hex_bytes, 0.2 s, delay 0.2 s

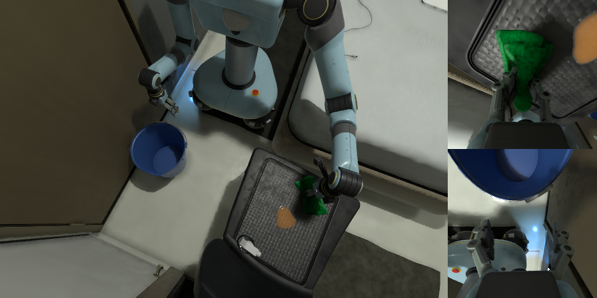R -281 905 525, 0 100 0, -93 0 38, 104. L 342 806 104, 0 100 0, -99 0 -15, 13. Camera 1263, 1 94 33, 100 -1 0

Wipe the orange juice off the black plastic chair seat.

8008028008008008010008948F08008007F7805EE7
